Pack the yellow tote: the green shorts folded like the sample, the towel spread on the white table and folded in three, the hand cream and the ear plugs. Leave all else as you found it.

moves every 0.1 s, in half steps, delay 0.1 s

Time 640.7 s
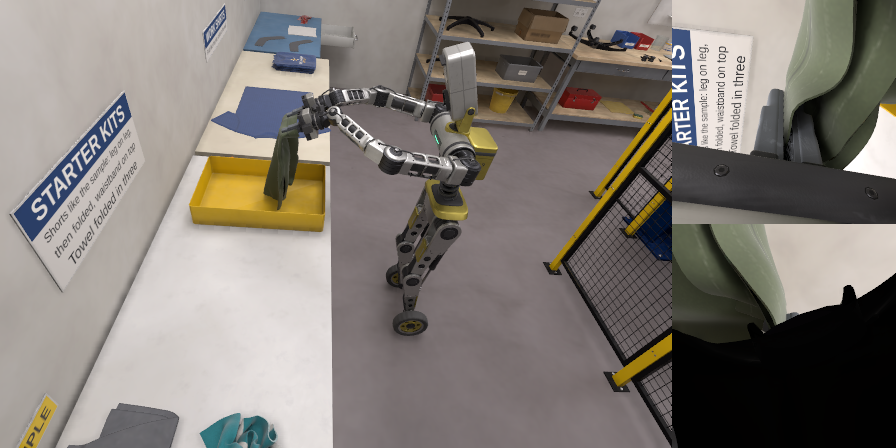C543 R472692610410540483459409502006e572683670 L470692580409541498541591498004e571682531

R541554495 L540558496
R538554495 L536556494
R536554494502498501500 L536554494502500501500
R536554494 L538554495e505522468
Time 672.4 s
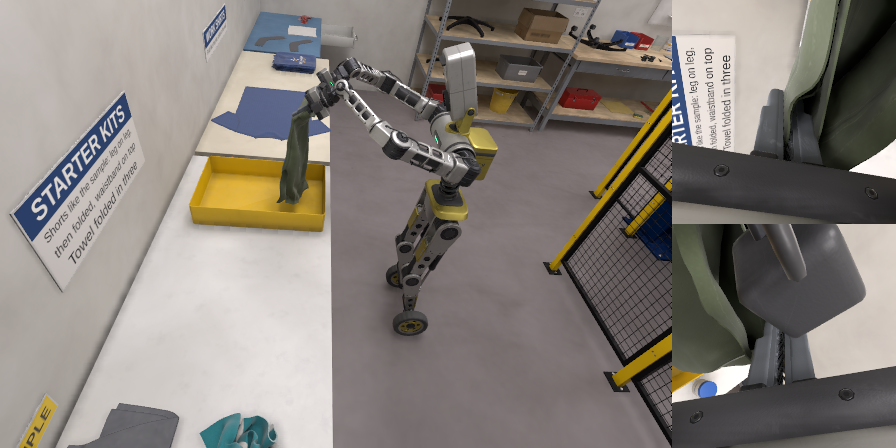C543 R489668613421555474442419505004e577668676 L478673584418557497557582493004e573668541

hold
hold
hold
hold
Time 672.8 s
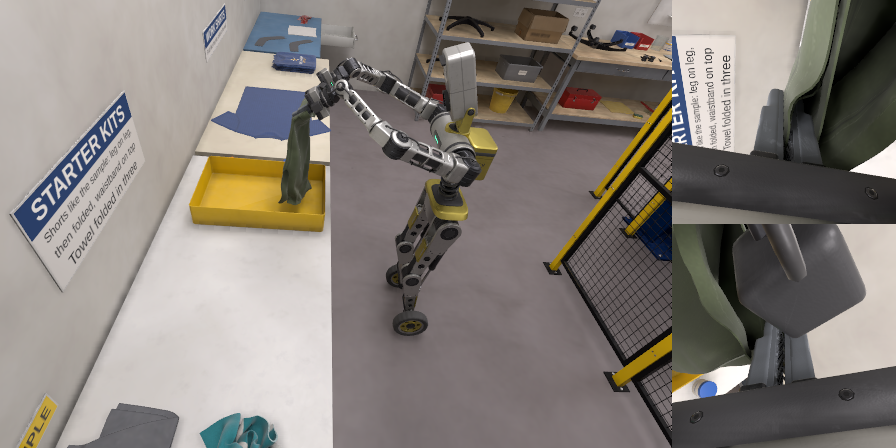C543 R489668613421555474442419505004e577668676 L478673584418557497557582493004e573668541

hold
hold
hold
hold
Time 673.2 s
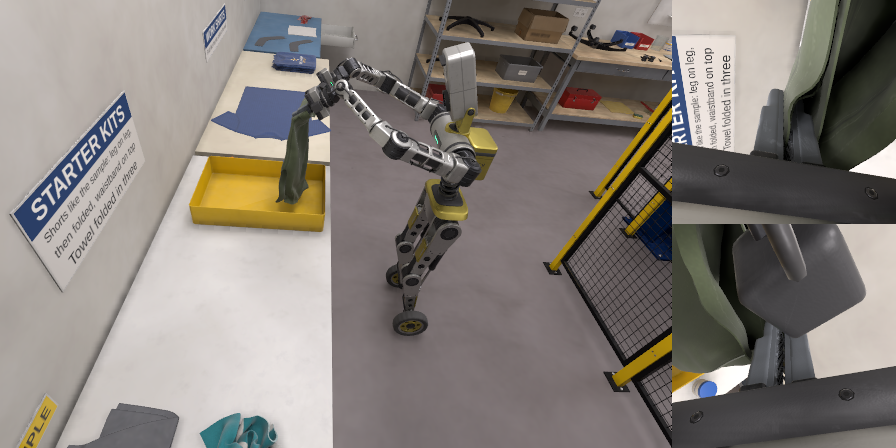C543 R489668613421555474442419505004e577668676 L478673584418557497557582493004e573668541

hold
hold
hold
hold
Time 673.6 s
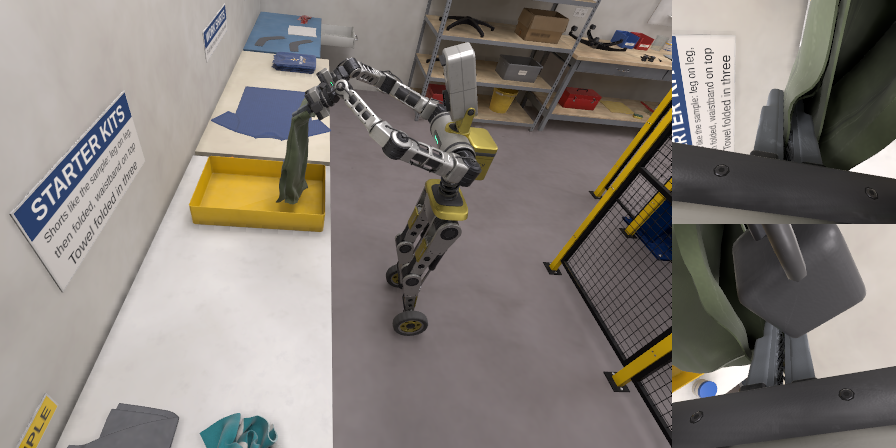C543 R489668613421555474442419505004e577668676 L478673584418557497557582493004e573668541

hold
hold
hold
hold
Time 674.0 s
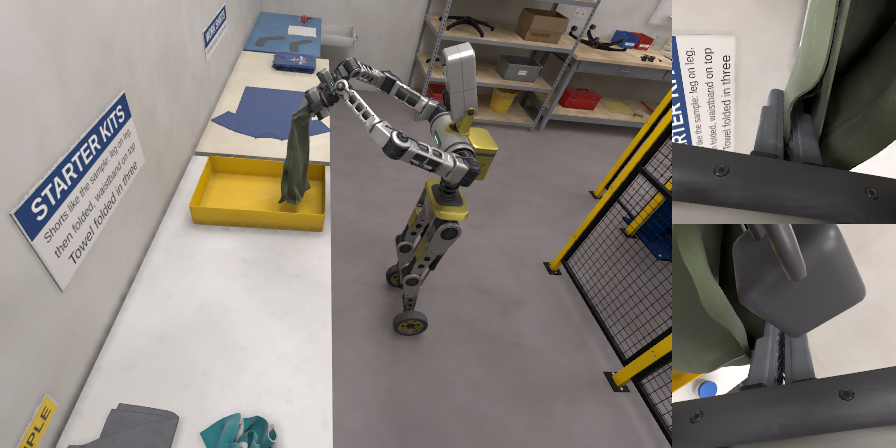C543 R489668613421555474442419505004e577668676 L478673584418557497557582493004e573668541

hold
hold
hold
hold
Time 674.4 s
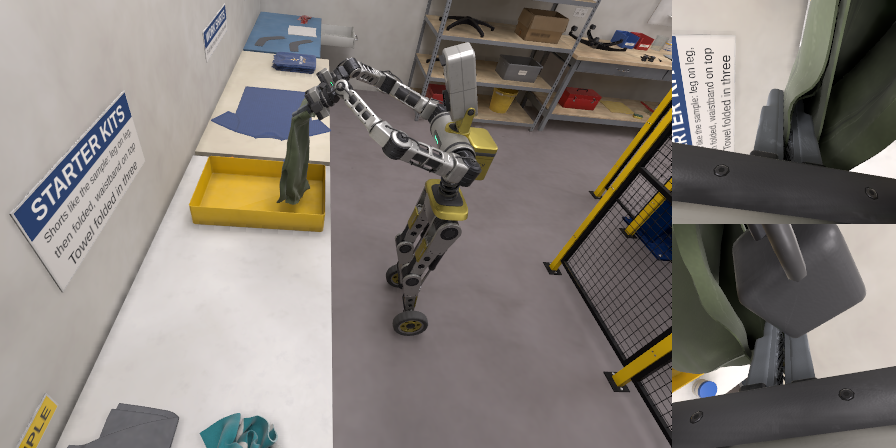C543 R489668613421555474442419505004e577668676 L478673584418557497557582493004e573668541

hold
hold
hold
hold
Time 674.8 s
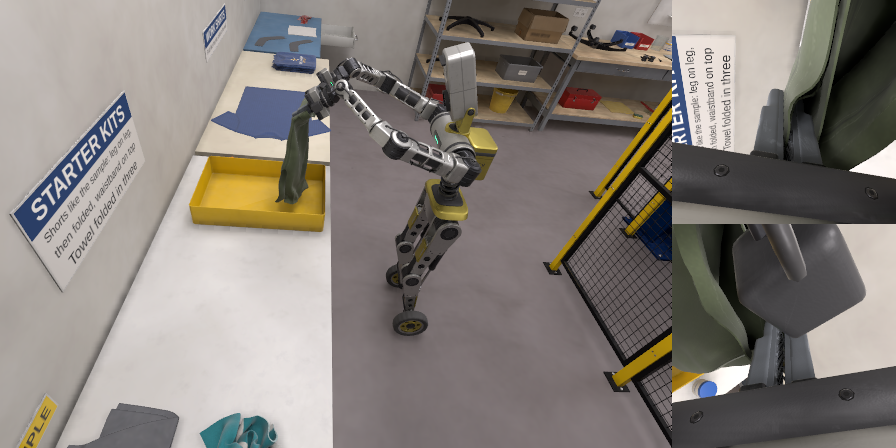C543 R489668613421555474442419505004e577668676 L478673584418557497557582493004e573668541

hold
hold
hold
hold
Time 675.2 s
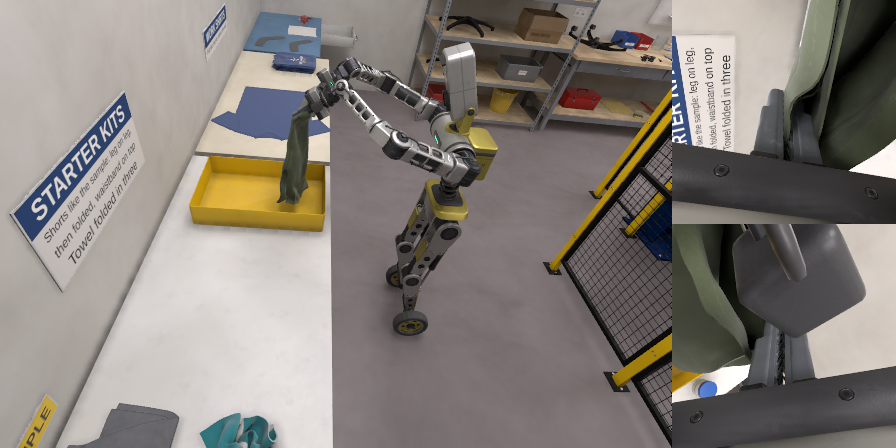C543 R489668613421555474442419505004e577668676 L478673584418557497557582493004e573668541

hold
hold
hold
hold
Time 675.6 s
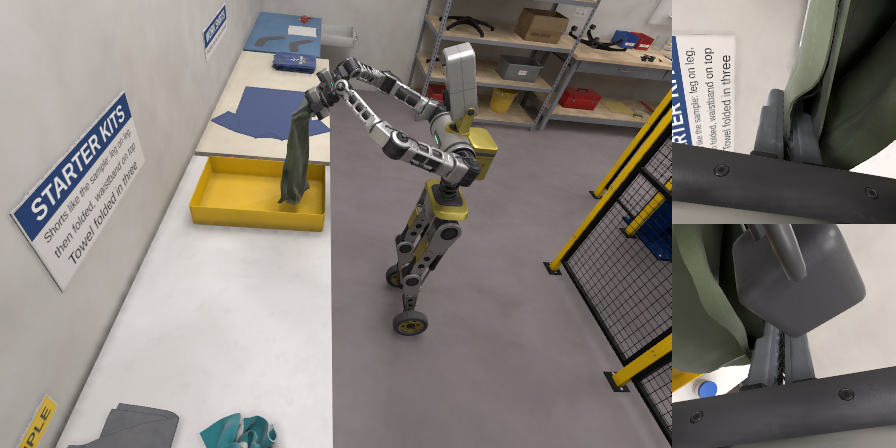C543 R489668613421555474442419505004e577668676 L478673584418557497557582493004e573668541

hold
hold
hold
hold
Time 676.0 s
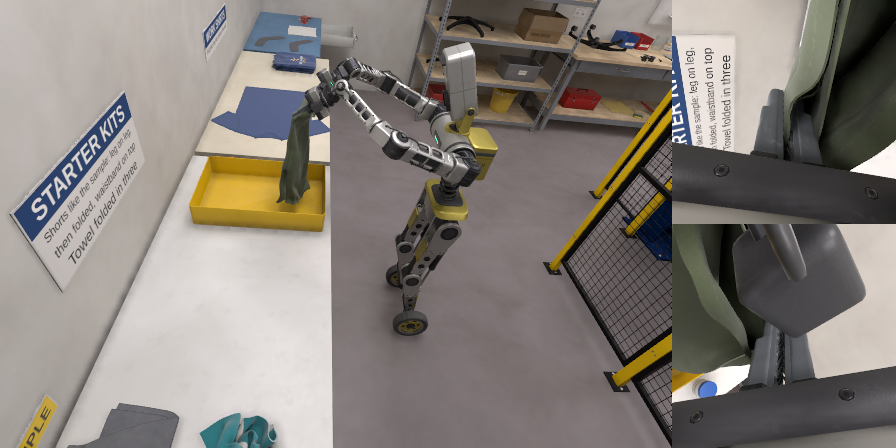C543 R489668613421555474442419505004e577668676 L478673584418557497557582493004e573668541

hold
hold
hold
hold
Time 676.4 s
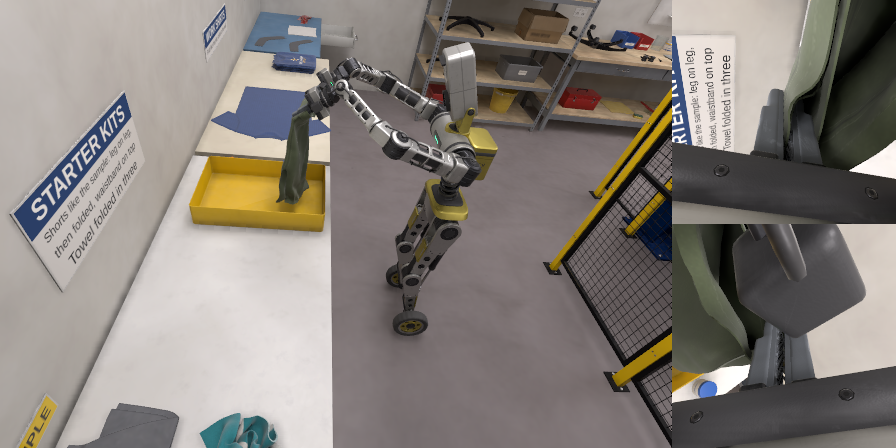C543 R489668613421555474442419505004e577668676 L478673584418557497557582493004e573668541

hold
hold
hold
hold
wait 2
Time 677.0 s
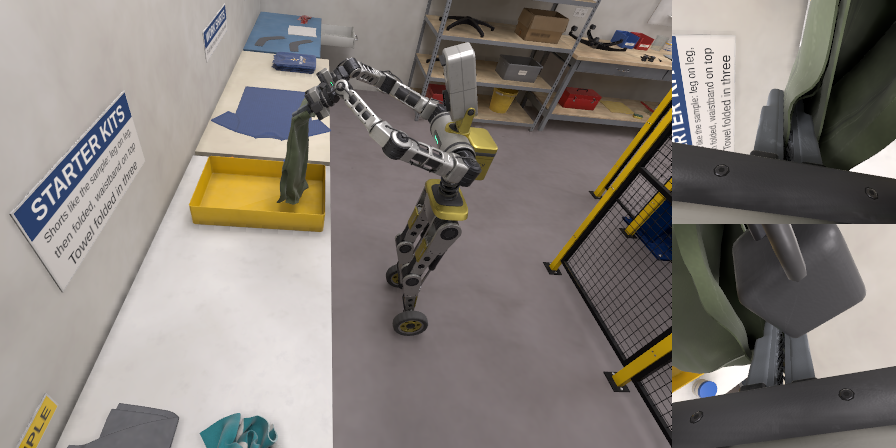C543 R489668613421555474442419505004e577668676 L478673584418557497557582493004e573668541

hold
hold
hold
hold
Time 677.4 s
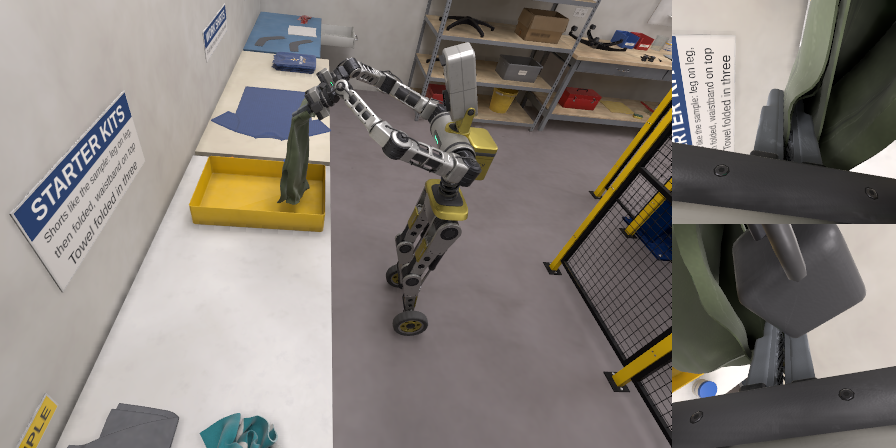C543 R489668613421555474442419505004e577668676 L478673584418557497557582493004e573668541

hold
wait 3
R490498508502506501500 L492500483
R487498502502508504500 L486500477501500503500
R485498498503508507500 L481500474502502504500
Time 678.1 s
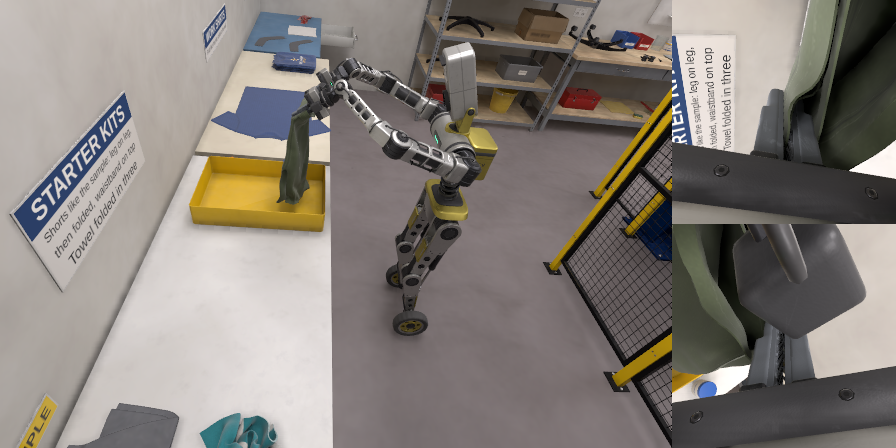C543 R488668613420554475443418506004e576668675 L477673583418557498557582494004e573668540

R483498494503510507500 L479500473502502504500
R483498494504510505500 L480500476501502505500e497500486
R486496496502508504500 L482500480e500500488
R490498501 Le501500494
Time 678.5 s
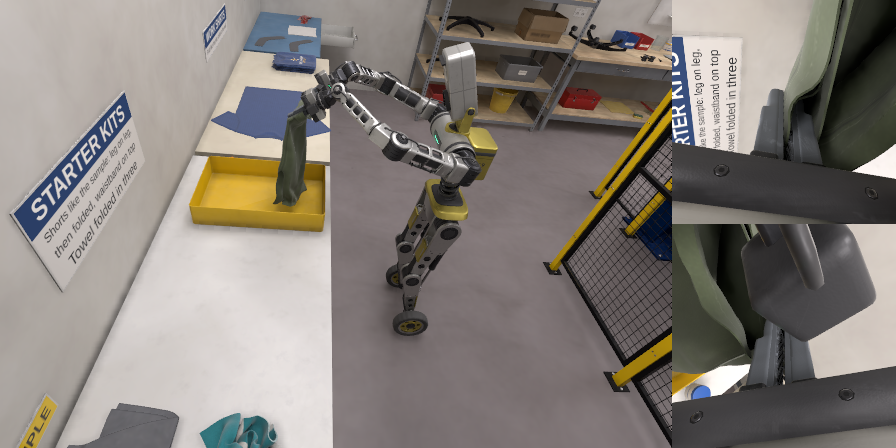C543 R485667609417552479446416506004e575667671 L473673580416554500554584494004e573669539

R494500506501504503500 L496502491499500502500
hold
hold
hold
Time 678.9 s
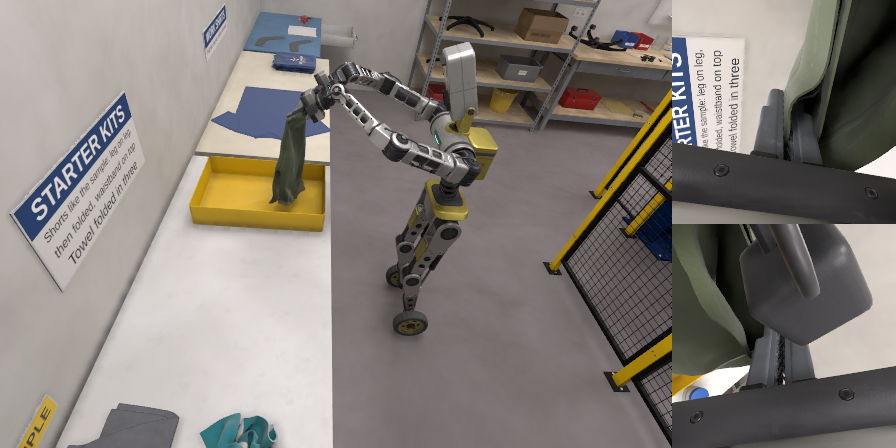C543 R485667609417551479446416506004e575667670 L473673579416554501554584494004e573669538

R496498510
hold
B502500500
B509500500
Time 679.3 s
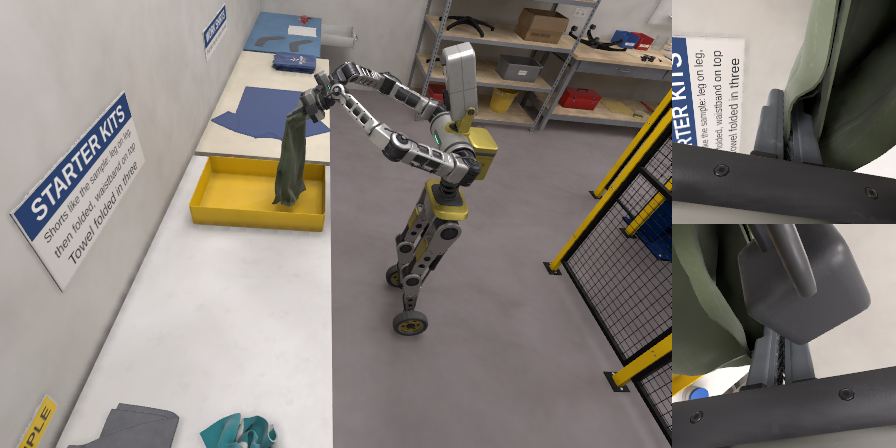C543 R485667609417551479446416506004e575667670 L473673579416554501554584494004e573669538

L496502491 B520500500
B533500500
B545500500
B554500500
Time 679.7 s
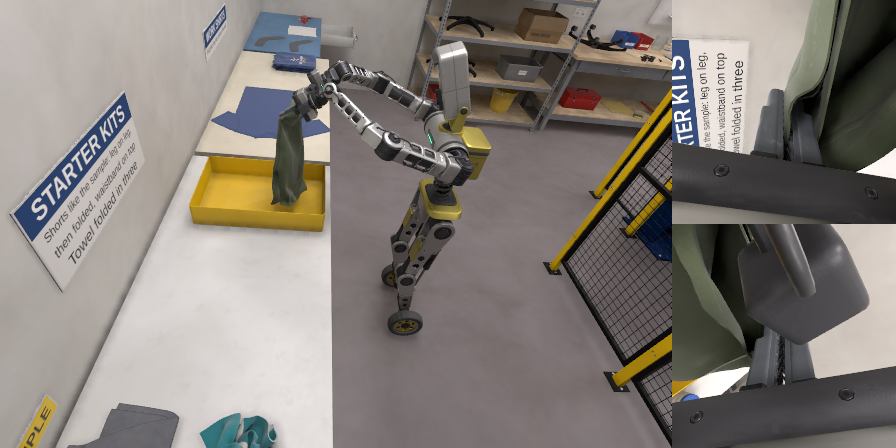C543 R472667608417551479447416506004e562667670 L461672579416554501554584494004e560669538

B560500500
B564500500
B564500500
B562500500
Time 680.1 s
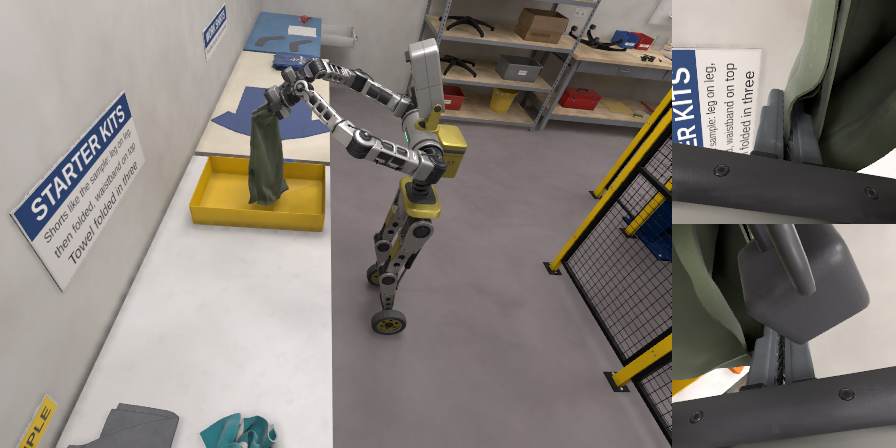C543 R445667608417551479446416506004e535667670 L433673579416554501554584494004e533669538

B558500500
B551500500
R499498509 B541500500
B530500500
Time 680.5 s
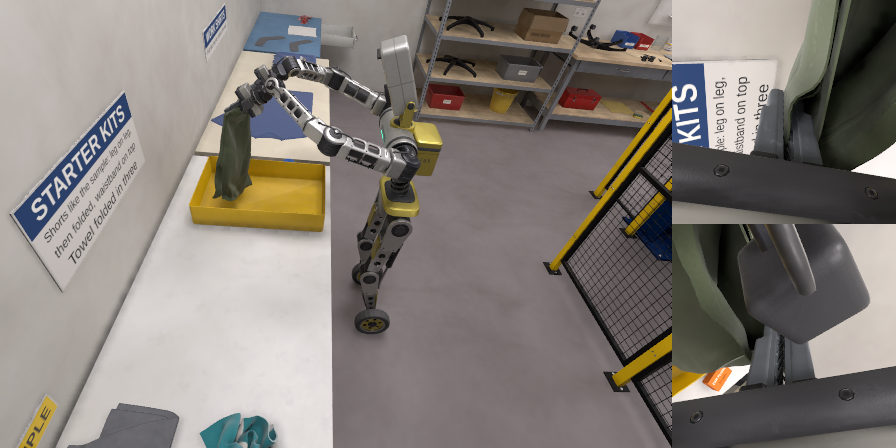C543 R422668608417552479446416506004e513667669 L410673579416554501554584494004e511669538

B517500500
hold
hold
R504496500500500500500 L504496500 B500500500
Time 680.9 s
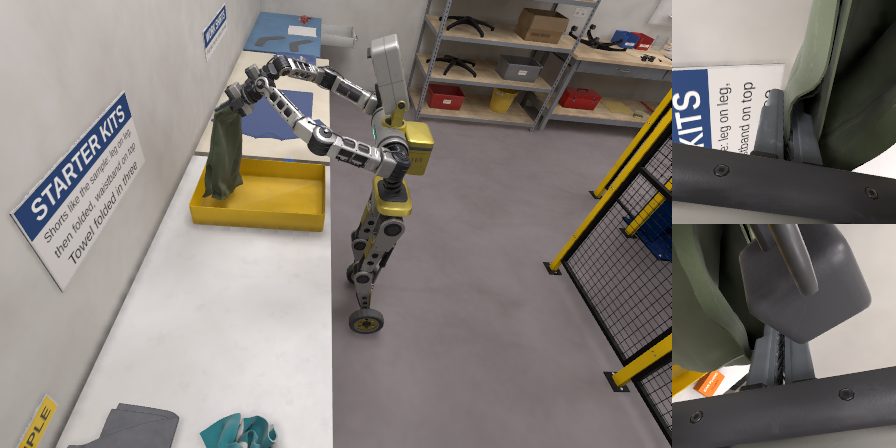C543 R419667608417551479446416506004e509667669 L407673579416554501554584494004e507669538

R500500500 L500498500500500500500
L497502498
hold
hold
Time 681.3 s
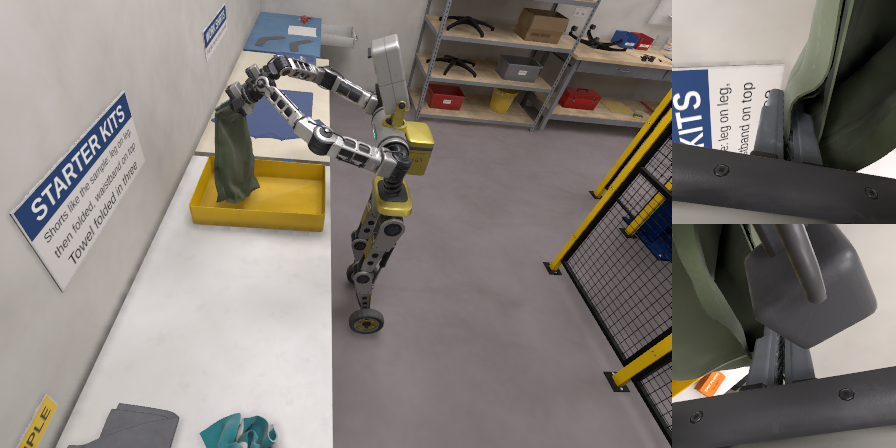C543 R418668607417552478446416506004e508667669 L407673579416554501554584494004e507669538

hold
hold
hold
hold
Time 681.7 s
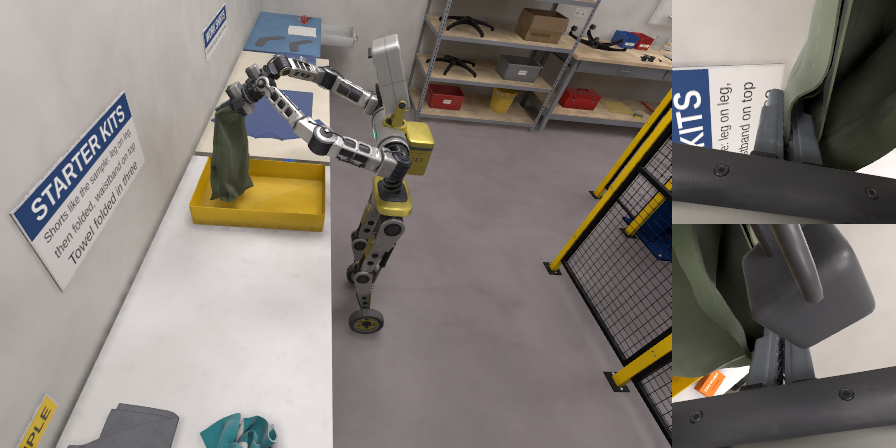C543 R418667608417552478446416506004e508667669 L407673579416554501554584494004e507669538

hold
hold
hold
hold
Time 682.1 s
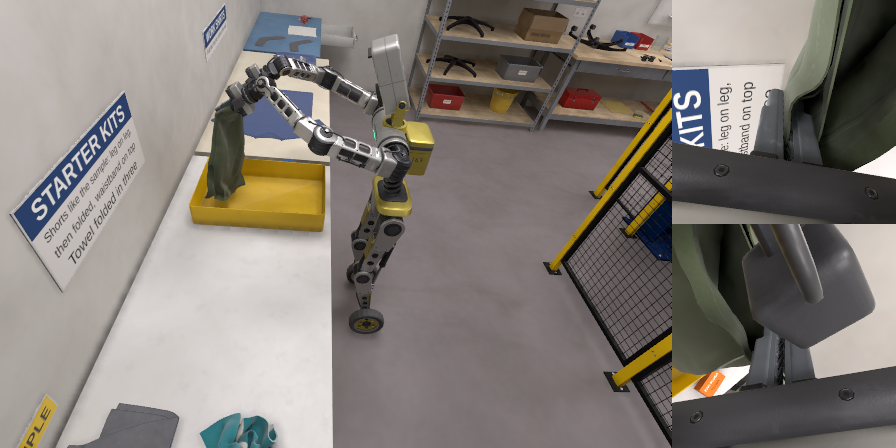C543 R418667608417552478446416506004e508667669 L407673579416554501554584494004e507669538

hold
hold
hold
hold
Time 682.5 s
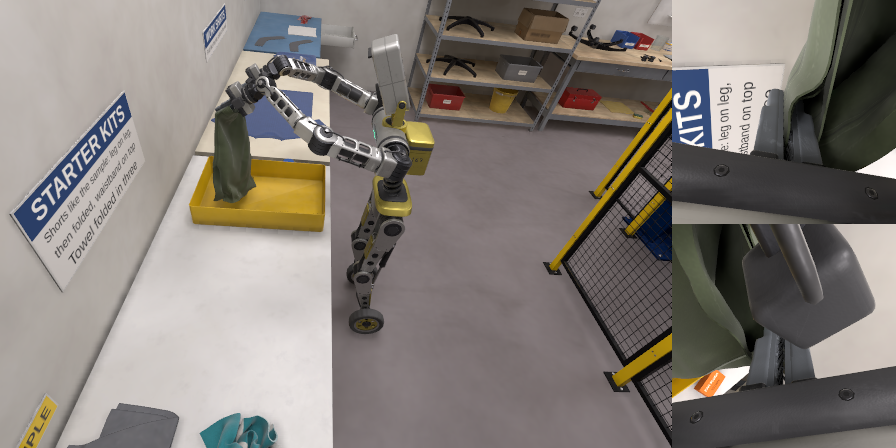C543 R418667608417552478446416506004e508667669 L407673579416554501554584494004e507669538

hold
hold
hold
hold
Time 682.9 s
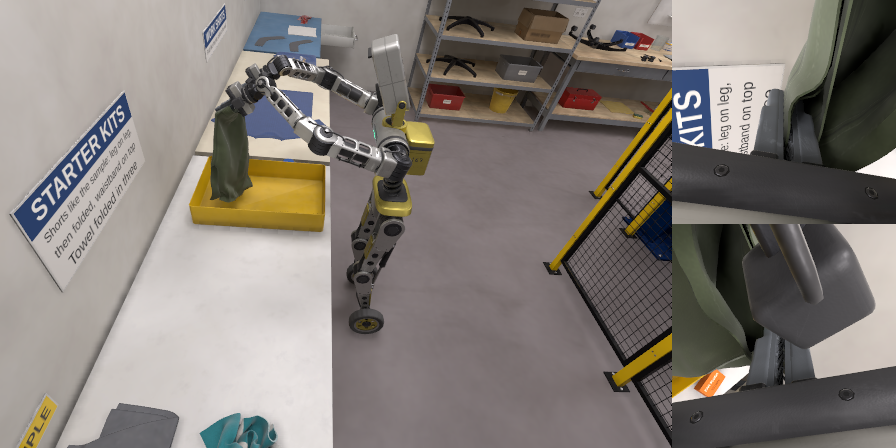C543 R418667608417552478446416506004e508667669 L407673579416554501554584494004e507669538

hold
hold
hold
hold
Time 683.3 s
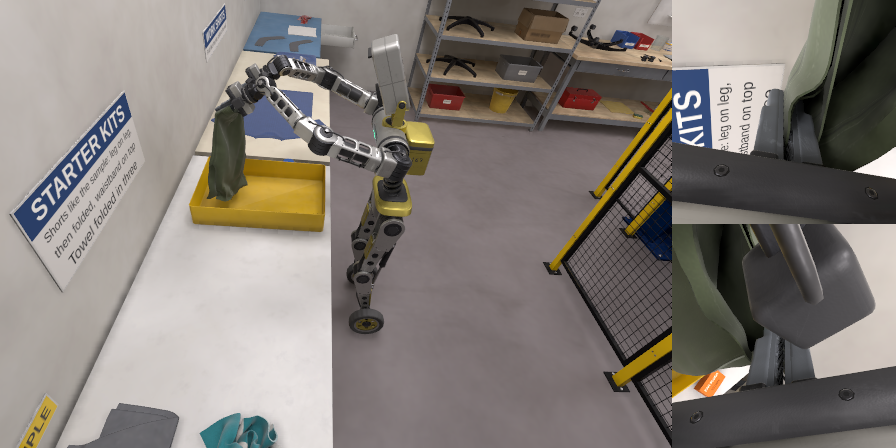C543 R418667608417552478446416506004e508667669 L407673579416554501554584494004e507669538

hold
hold
hold
hold
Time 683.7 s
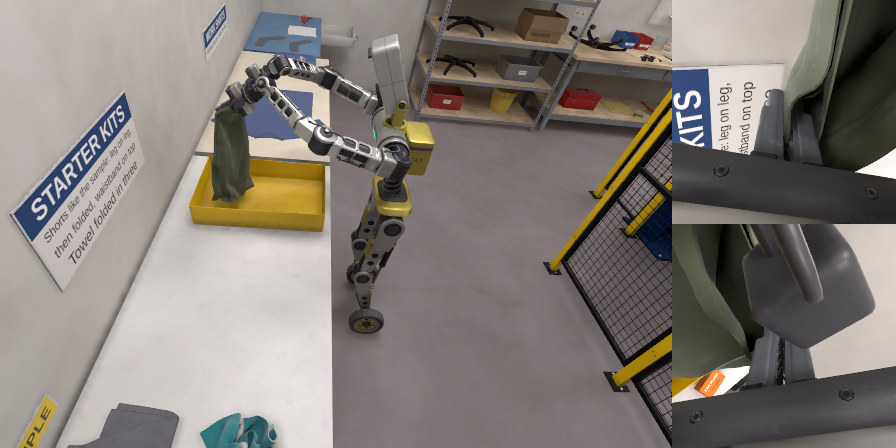C543 R418667608417552478446416506004e508667669 L407673579416554501554584494004e507669538

hold
hold
hold
hold
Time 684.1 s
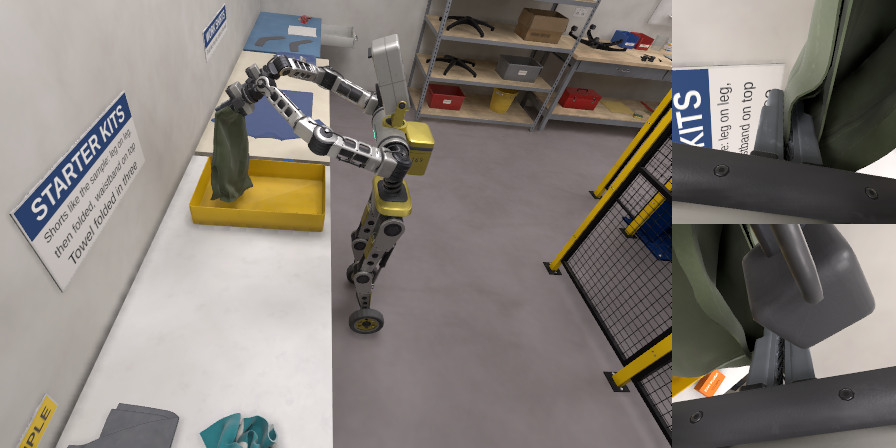C543 R418667608417552478446416506004e508667669 L407673579416554501554584494004e507669538

hold
hold
hold
hold
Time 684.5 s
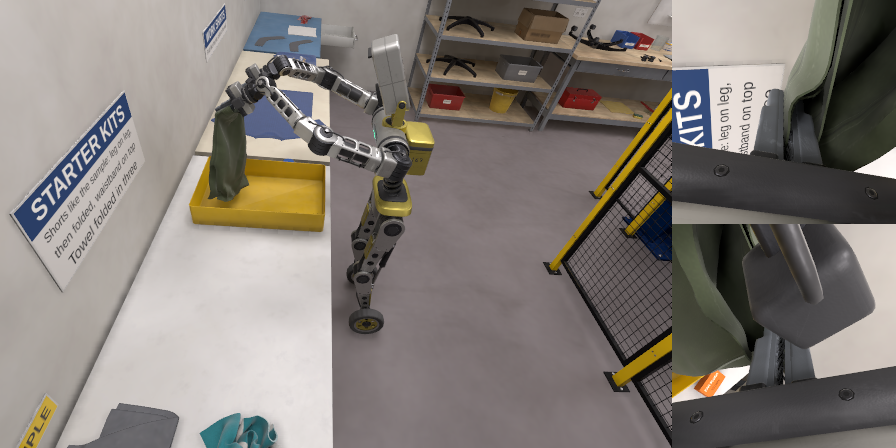C543 R418667608417552478446416506004e508667669 L407673579416554501554584494004e507669538

hold
hold
hold
hold
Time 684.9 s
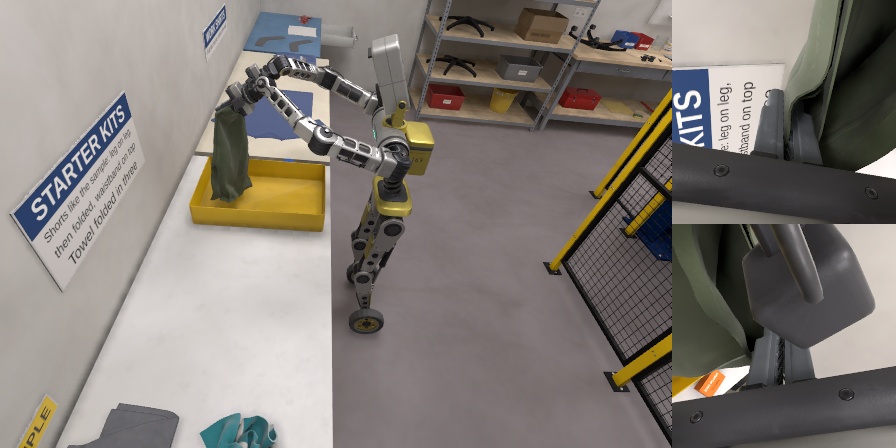C543 R418667608417552478446416506004e508667669 L407673579416554501554584494004e507669538

hold
hold
hold
hold
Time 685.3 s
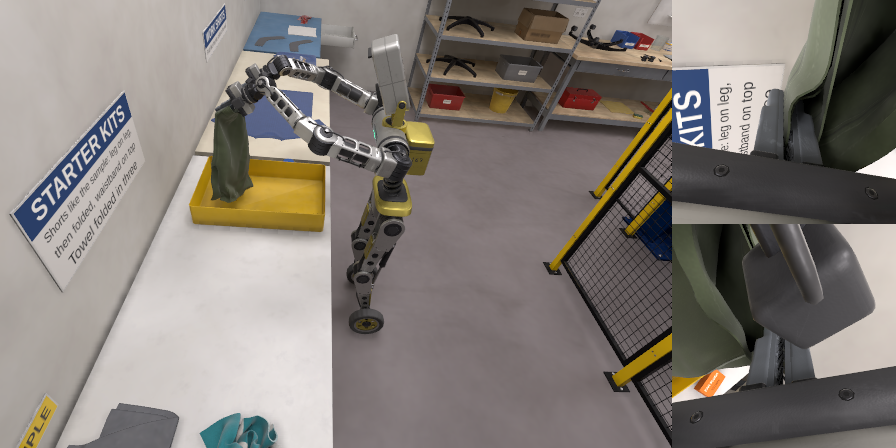C543 R418667608417552478446416506004e508667669 L407673579416554501554584494004e507669538

hold
hold
hold
hold
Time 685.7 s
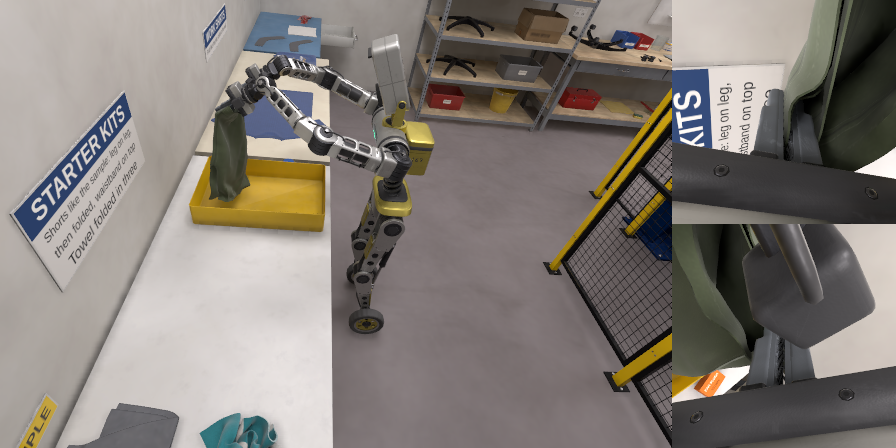C543 R418667608417552478446416506004e508667669 L407673579416554501554584494004e507669538

R507506500 L507508497
R514514499 L514516497
R519520500 L518520497
R520520498 L520520498
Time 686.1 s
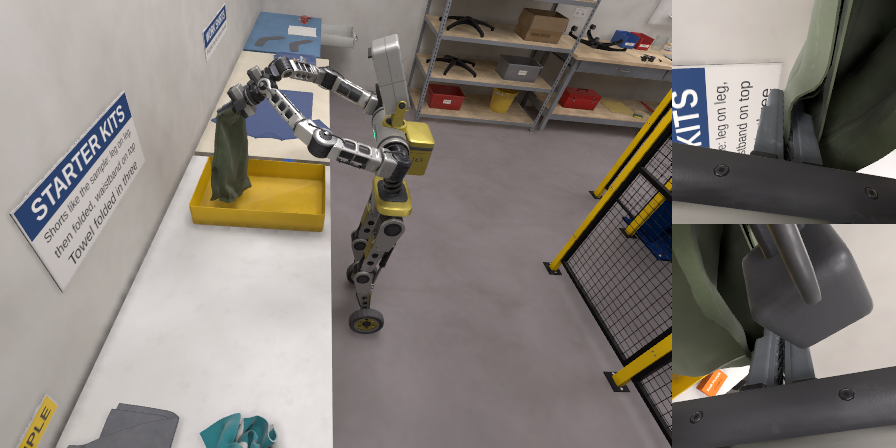C543 R421670607417552478446416506004e509668671 L409675578416554501554584494004e506671534

R520520498 L523522497501500498500
R523520497501500498500 L524522496
R524520496 L525524497
R525520497501500498500 L524524499501500498500
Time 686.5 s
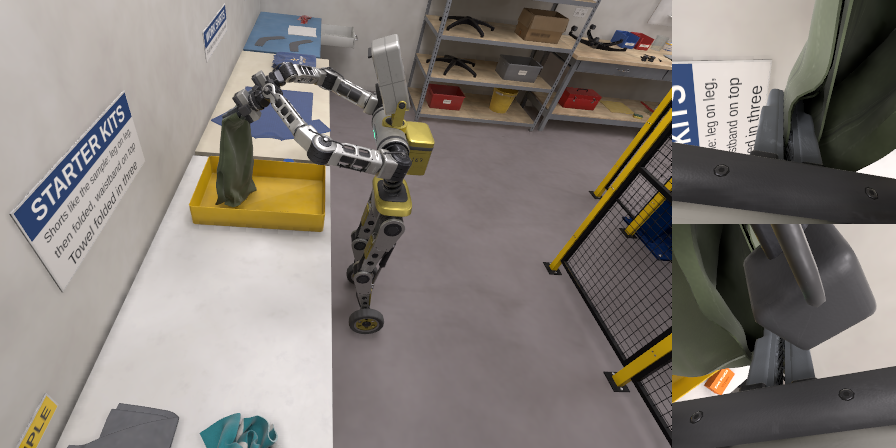C543 R425675607417552479446416506004e509670675 L414680578416554501554584494004e506673527

R526522495501500498500 L527524498
R528522496501500498500 L530524497499500497500
R529522494501500498500 L530524497499500497500
R529522494500500496500 L530524497500500496500
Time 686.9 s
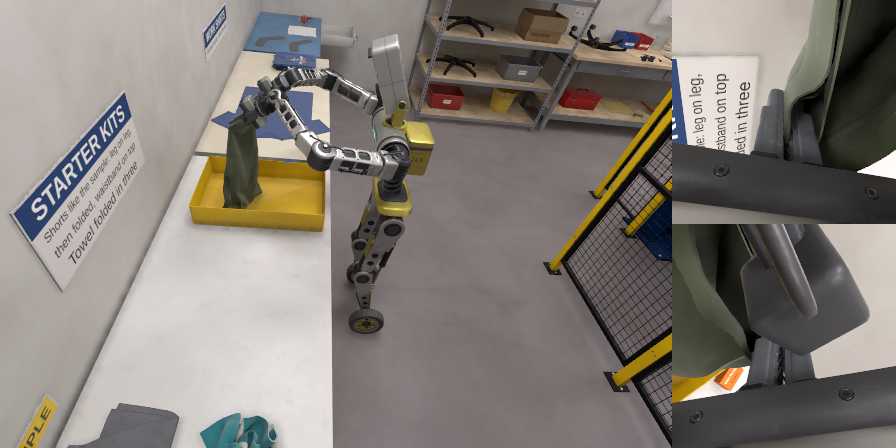C543 R431679606418553479445417505004e510672678 L420685578417556501556583495004e507676522

R531522495 L532524498
R534522495 L534524498500500496500
R536522494502500497500 L537524497
R536520494e505496510 L538522495500500496500e508502475
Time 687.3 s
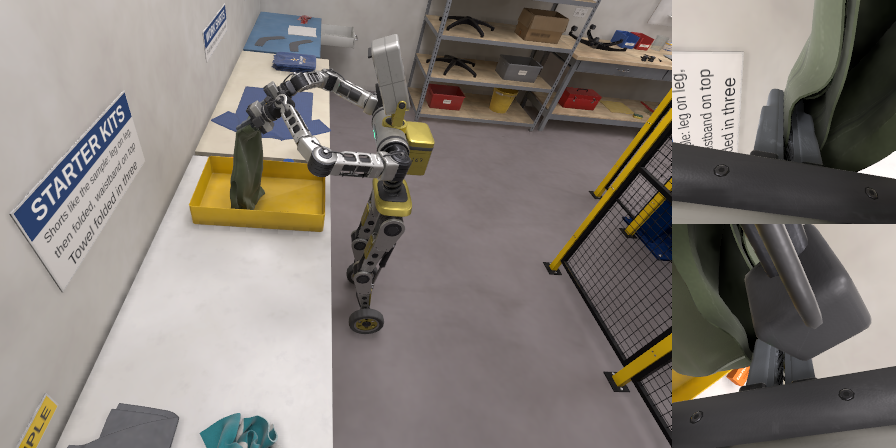C543 R438684605419555479443418505004e510673680 L427691577418558501558582495004e508679517

R536518494501500494500 L538522495500500496500
R538518495500500493500 L540522496501500494500
R541518495500498493500 L543524496501500491500
R542518493500498493500 L544522494501500491500
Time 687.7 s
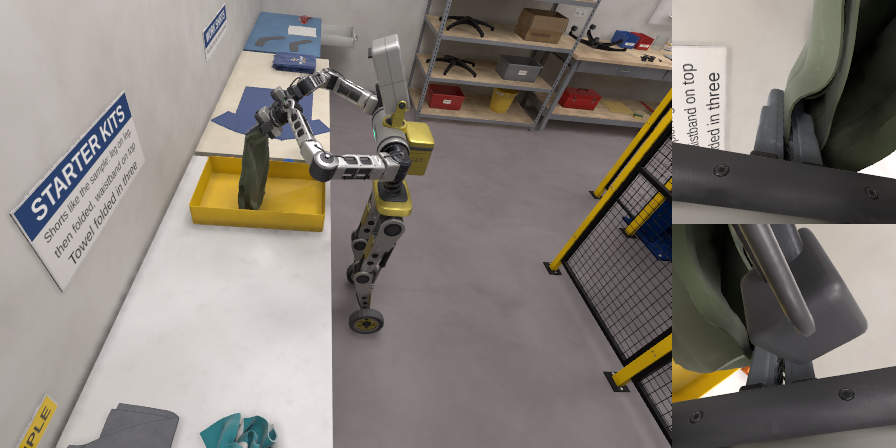C543 R447688604422559479439421504004e511673682 L436696576421561501561579496004e509680512

R544516494501500491500 L545520495501500491500
R544518494502500489500 L547522496501500491500
R544518494501500491500 L547522496501500491500
R544518494501500491500 L545522495502500489500
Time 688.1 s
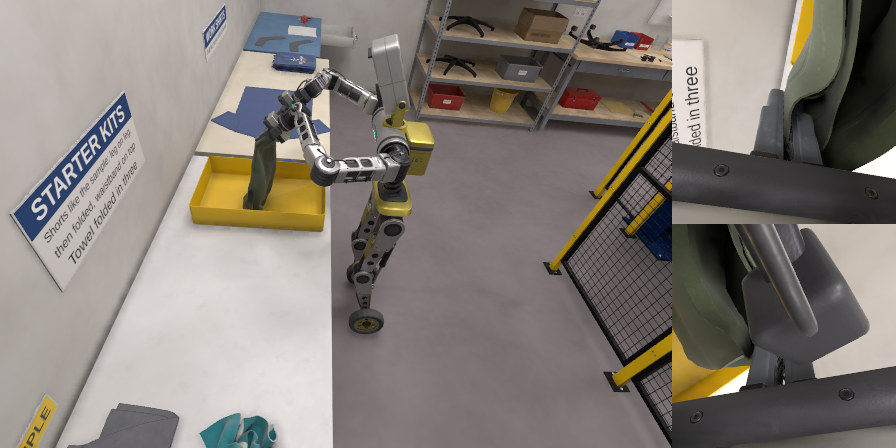C543 R456692603426564479434425504004e512674683 L446700575425566502566575496004e511681508

R545518495502500489500 L547522496500500488500
R545518495500498488500 L548524494500498488500
R544518494500498488500 L547524496500498488500
R543518496502500489500e501492498 L547524496500500488500
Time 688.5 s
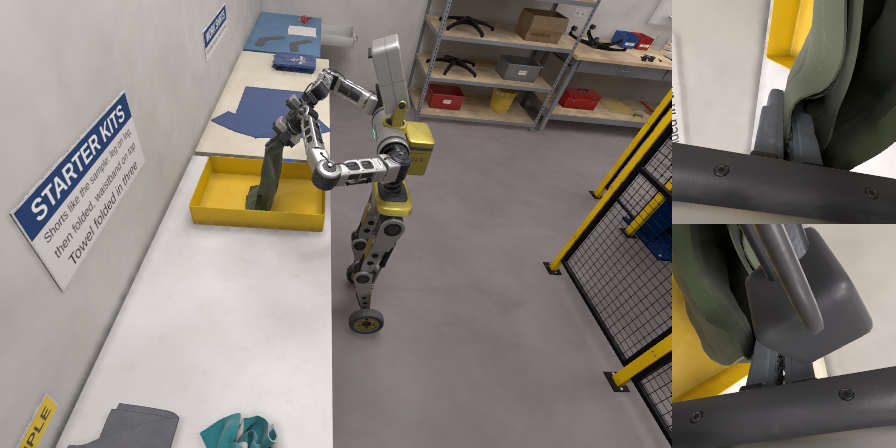C543 R465696602431569479429430503004e512674683 L456705574430572502572570497004e512683506

R543518496503500488500 L547524496501500487500
R544518497501500487500 L550524495501498487500
R544518497501498487500 L549524497501498487500
R543518496501498487500 L546524498501500487500e505500491
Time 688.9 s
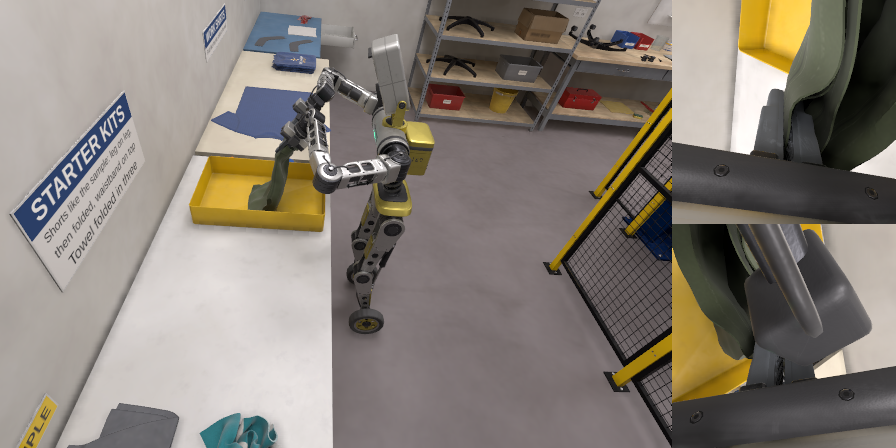C543 R475700601438576480423437502004e512673683 L466710574437578502578563499004e513685504

R543516496501500487500 L547524496501500487500
R543516496501500487500 L547522496501500487500
R540518496503500488500 L546522498500500488500
R539520498502498489500 L543522498500498488500
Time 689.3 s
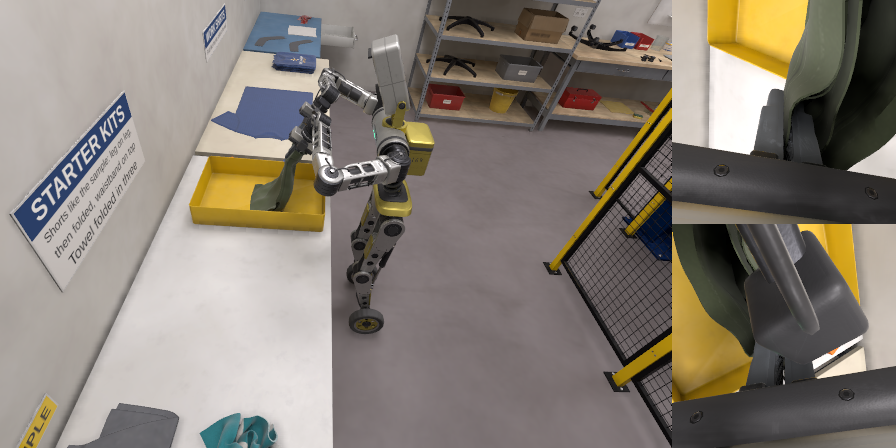C543 R484704600445581481417444501004e511673682 L476715573444583503583556499004e514686502

R539518498500500488500 L542522497500498488500
R538516500500500488500 L542522497500500488500
R537518497500500488500 L542520497499500490500
R535518496499500490500 L539520498499500490500
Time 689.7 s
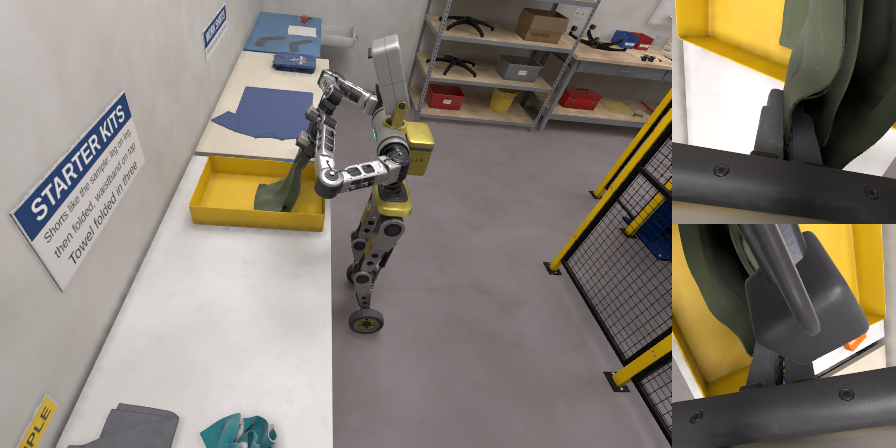C543 R492708600452586481413451500004e511675681 L485720573451587503587549500004e514687501

R534518498501500491500 L538520500501500491500
R533516499501500491500e498498499 L536518499501500491500
R532516498501500491500e498498499 L536518499499500490500
R529514499498500492500 L534518498499500490500
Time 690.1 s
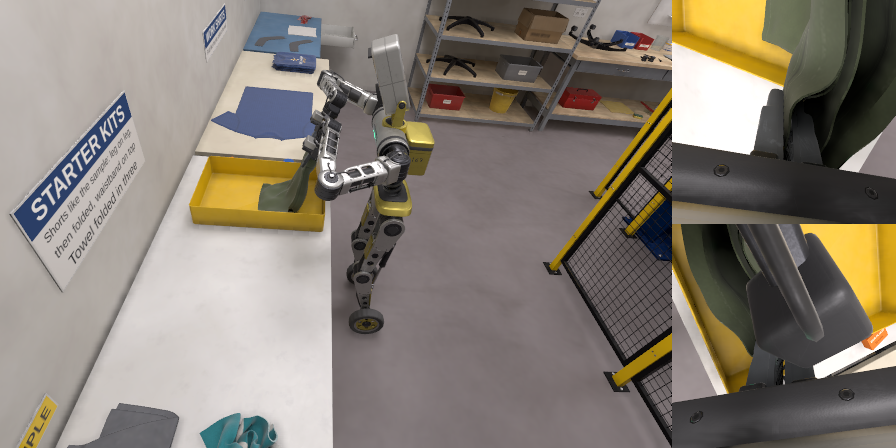C543 R499712600457588481410457500004e510675681 L493724573457590503590543500004e514689500

R529516499498500492500 L533518499500500493500
R529514499500500493500 L532516498500500493500
R529514499501500494500 L531516500500500493500e502490497
R526512500500500493500 L527514498500500493500e504478493
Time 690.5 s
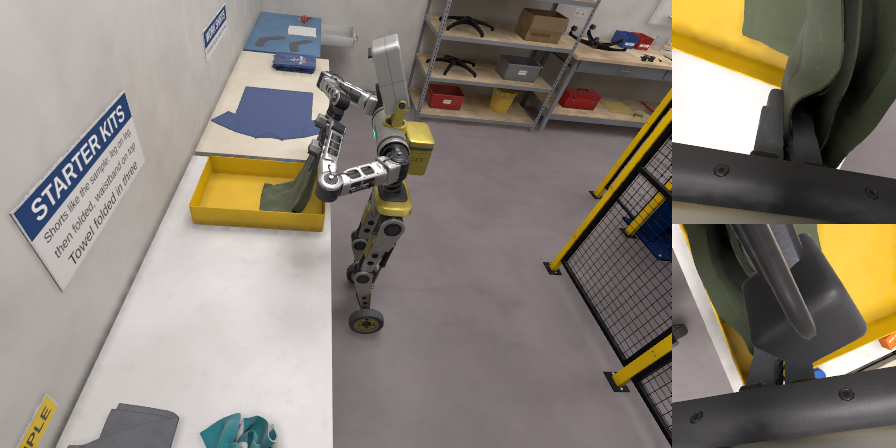C543 R505715599462590481408461501004e510676680 L500728572462592503592538500004e515690500

R524512499500500493500 L526512500500500493500
R522510499500500493500 L524512499500500493500
R513506498 L514506499
hold
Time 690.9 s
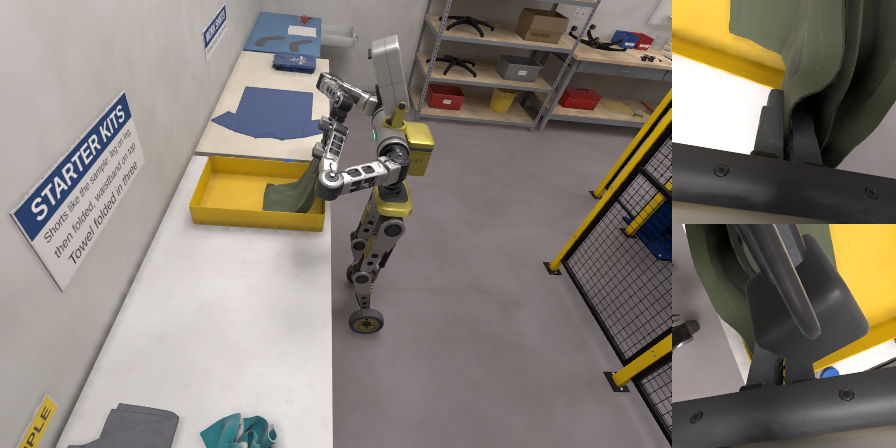C543 R509717599466592480406465501004e509677679 L504730572465594503594535500004e515688500

R500500500
hold
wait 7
R500500500 L500502500
R500510500501500498500 L500512500499500497500
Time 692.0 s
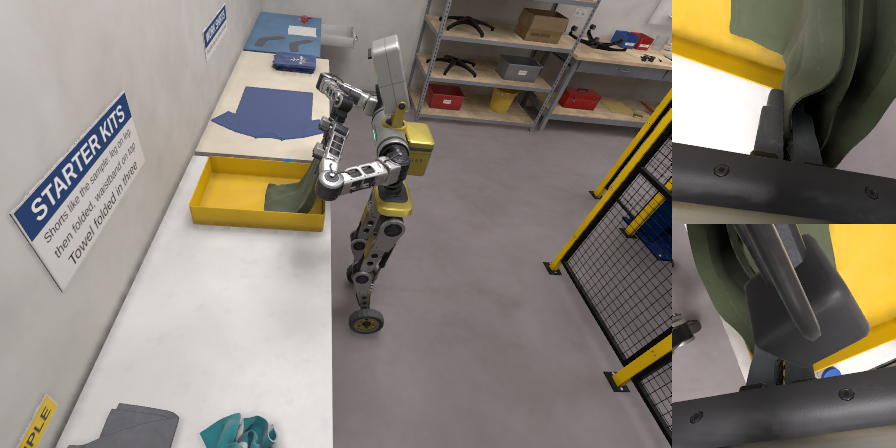C543 R509718599466592480406465501004e509677679 L504730572465594503594535500004e515689500

R497522501501500494500 L500522500500500496500
R494528499501500491500 L497530501501500491500
R494532499499500490500 L497534501501500491500
R493536500499498490500 L497538501500500488500
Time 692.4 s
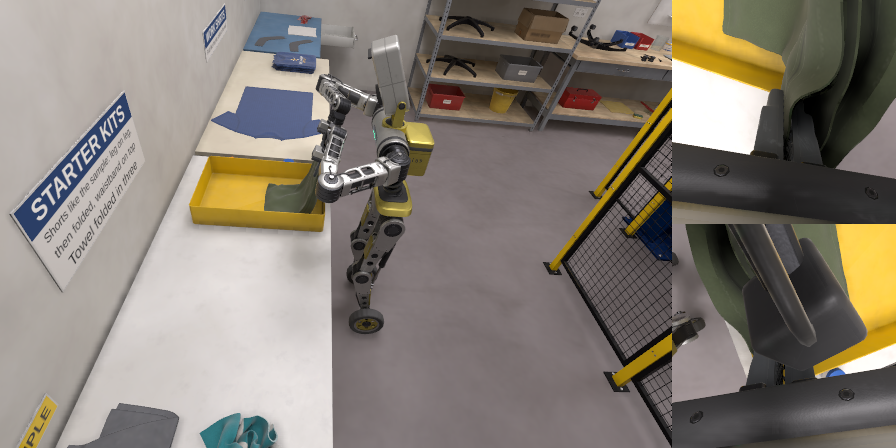C543 R508722599470593481405470500004e509681680 L504735572470595503595530500004e515692499

R493538500498498487500 L497540501500500488500
R493540500499500486500 L498542499501500487500
R493540500499500486500 L500540500501500487500
R493536500499500486500e502518508 L500538500499500486500
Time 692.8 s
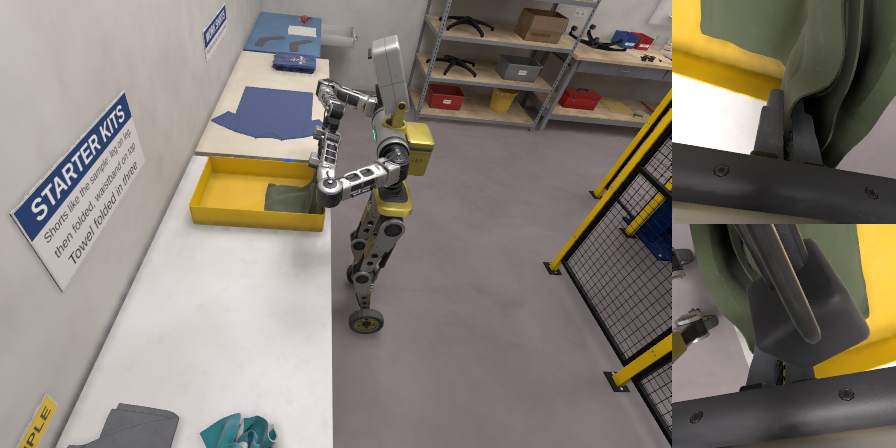C543 R507731599479596480402479500004e509688681 L503744572479598503598521500004e516697499

R493534500501500487500 L499536502499500486500
R493530500500500488500 L499532502500500488500
R496526500499500490500 L500526500499500490500
R497514501500500493500 L500514500500500493500
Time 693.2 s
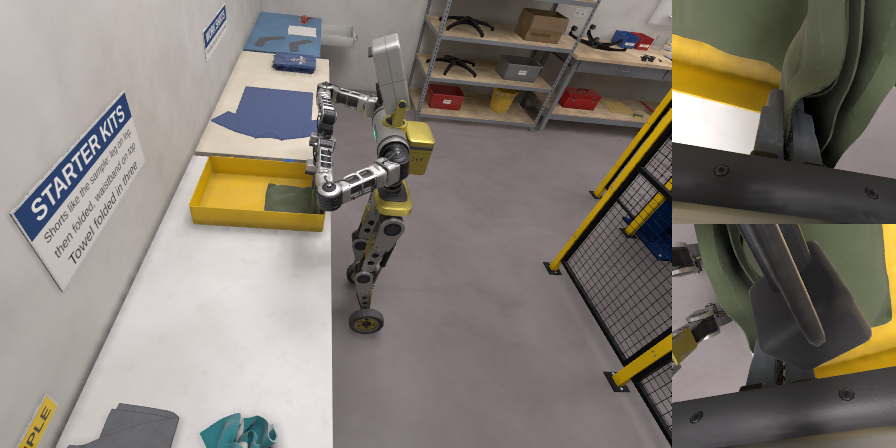C543 R505738599488597480401488500004e509691682 L503751573488599503599512500004e516701499

hold
hold
hold
hold
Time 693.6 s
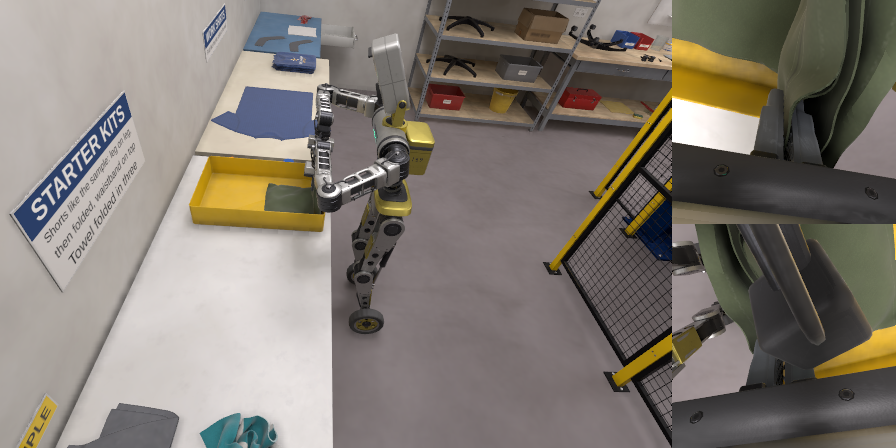C543 R505739599490598481400490500004e509692682 L503752573490599503600510500004e516701499

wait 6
B501500500
B509500500
B523500500
B538500500
B547500500
